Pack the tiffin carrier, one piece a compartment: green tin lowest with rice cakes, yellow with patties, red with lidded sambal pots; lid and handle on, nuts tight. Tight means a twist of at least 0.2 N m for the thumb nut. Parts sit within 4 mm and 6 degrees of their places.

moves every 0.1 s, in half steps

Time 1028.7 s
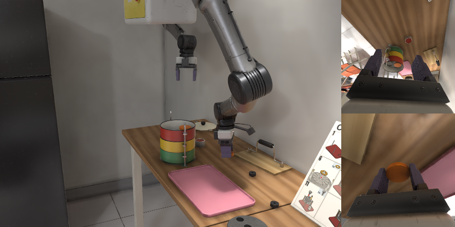C516 R554629549508600498473500404050e556543478 L519566631497599488598500478070e484482701

R455504597498482496500
R452502599500482496500
R454500599500482496500
R454500599500482496500
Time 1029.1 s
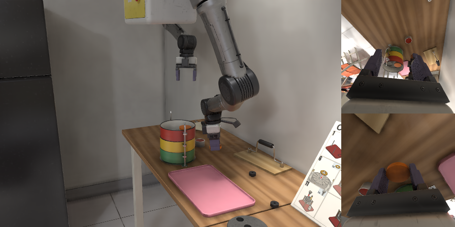C516 R545629569511599498485500401050e552547496 L518566631497599488598500478070e484482701

R454498601500482496500
R452496599500484496500
R455496597500484496500
R460500590500484496500
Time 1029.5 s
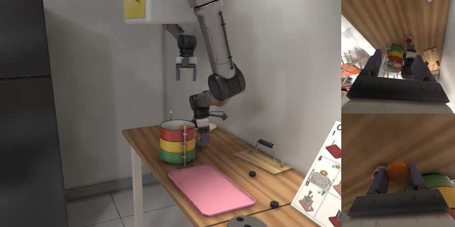C516 R536629590514599500498500400050e545548517 L518566631497599488598500478070e484482701

R470500571500486496500
R478500548500492498500
R489500523500496498500
hold
